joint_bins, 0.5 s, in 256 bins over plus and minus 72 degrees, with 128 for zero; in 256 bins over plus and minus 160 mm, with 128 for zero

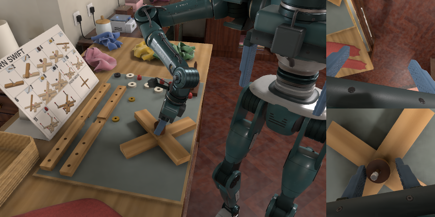R joints 68 54 -96 121 48 -91 -49, 390 -272 67, 20 -33 -92, -85 -52 0, 54. L joints 118 21 -95 72 -67 102 -127, 503 97 416, 0 0 -100, 0 100 0, 110. Torso joints 479. Base. Camera 890 199 645, -59 -54 -59, -67 74 0

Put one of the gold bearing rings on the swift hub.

140 151 132 143 139 126 116 112 128 128 128 128 128 128 128 255 128 128 128 128
